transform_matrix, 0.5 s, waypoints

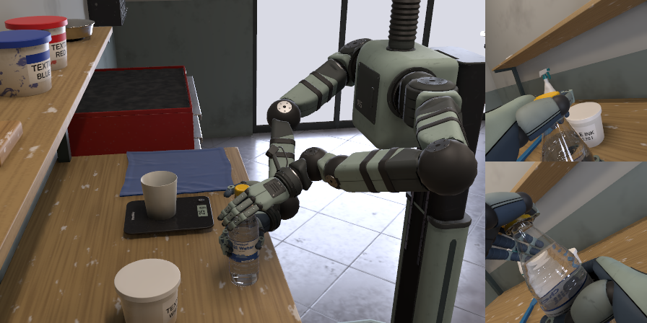R 489 317 97, 15 99 -7, 99 -14 3, 42, tips 12 9 104, 16 65 104, 3 64 105, -11 66 102. L 506 302 155, 69 -11 -72, -53 -76 -38, 0, tips 46 -68 69, 17 -79 106, 3 -79 105, -11 -79 102. Camera 617 1216 676, -13 -91 -40, -99 14 -1
right matrix: -0.022 0.989 0.147 0.489 0.072 -0.145 0.987 0.317 0.997 0.033 -0.068 0.097; gripper: 0.042; thumb: 0.012 0.009 0.104; index: 0.016 0.065 0.104; middle: 0.003 0.064 0.105; ring: -0.011 0.066 0.102
left matrix: 0.503 -0.526 0.685 0.506 -0.640 -0.760 -0.113 0.302 0.580 -0.382 -0.719 0.155; gripper: 0.000; thumb: 0.046 -0.068 0.069; index: 0.017 -0.079 0.106; middle: 0.003 -0.079 0.105; ring: -0.011 -0.079 0.102

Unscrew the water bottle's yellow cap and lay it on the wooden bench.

right matrix: -0.030 0.982 0.189 0.488 0.076 -0.186 0.980 0.315 0.997 0.044 -0.069 0.093; gripper: 0.027; thumb: 0.009 0.057 0.089; index: 0.017 0.033 0.094; middle: 0.004 0.046 0.099; ring: -0.010 0.055 0.101
left matrix: 0.711 -0.217 0.669 0.501 -0.416 -0.897 0.151 0.309 0.567 -0.386 -0.728 0.155; thumb: 0.010 -0.079 0.050; index: 0.017 -0.078 0.105; middle: 0.003 -0.078 0.105
